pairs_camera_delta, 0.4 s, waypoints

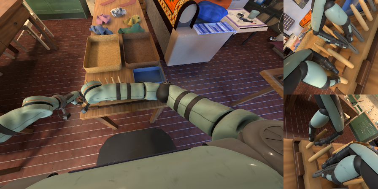R -265 22 545, -3 46 89, -73 -61 30, 2, tips 12 31 104, 22 44 106, 5 47 105. L -343 38 545, -2 41 91, -29 87 -40, 3, tips 13 -30 104, 20 -44 105, 6 -48 105. Base. Camera 595, 2 -46 -89

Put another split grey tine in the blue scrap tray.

R: position x=+1 y=-7 z=-17 rotation rx=-0.1 ry=+0.0 rz=+0.0 grip=-2 thumb thumb_x=+2 thumb_y=+13 thumb_z=-5 index index_x=-4 index_y=-10 index_z=-4 middle middle_x=-1 middle_y=-8 middle_z=-4 | L: position x=+0 y=+3 z=+4 rotation rx=-0.2 ry=+0.0 rz=-0.1 grip=-3 thumb thumb_x=+3 thumb_y=-20 thumb_z=-8 index index_x=-2 index_y=+7 index_z=-3 middle middle_x=-2 middle_y=+12 middle_z=-6
